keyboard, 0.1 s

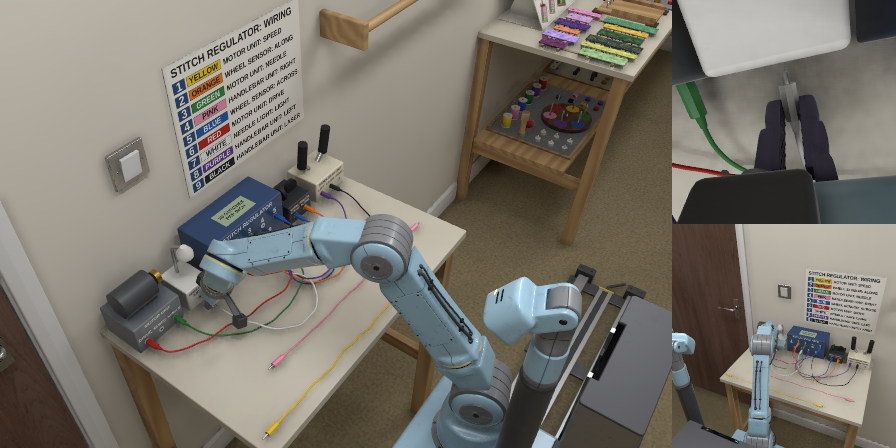R -286 1059 905, -33 91 24, 60 0 80, 12. Base. Camera 1939, 0 67 74, 100 1 0

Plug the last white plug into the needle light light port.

> a2 w1 x12
